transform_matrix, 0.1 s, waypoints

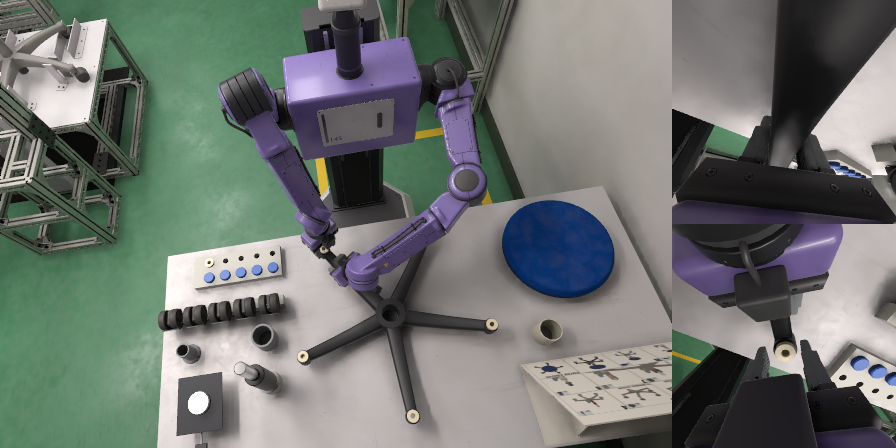R 358 -146 91, 0 0 -100, 60 -80 -1, 46. L 402 -115 28, -45 -33 -83, 59 -81 -1, 36. Base. Camera 862 -68 1211, -45 -3 -89, 13 99 -9
right matrix: 0.801 0.598 -0.004 0.358 0.598 -0.801 0.003 -0.146 -0.002 -0.005 -1.000 0.091; gripper: 0.046
left matrix: 0.667 0.593 -0.452 0.402 0.495 -0.805 -0.327 -0.115 -0.558 -0.006 -0.830 0.028; gripper: 0.036
base: 0.000 0.000 0.000

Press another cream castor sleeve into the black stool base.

right matrix: 0.800 0.599 -0.006 0.358 0.599 -0.800 -0.002 -0.156 -0.006 -0.002 -1.000 0.110
left matrix: 0.671 0.588 -0.451 0.401 0.489 -0.809 -0.326 -0.114 -0.557 -0.002 -0.831 0.028; gripper: 0.064
base: 0.000 0.000 -0.001
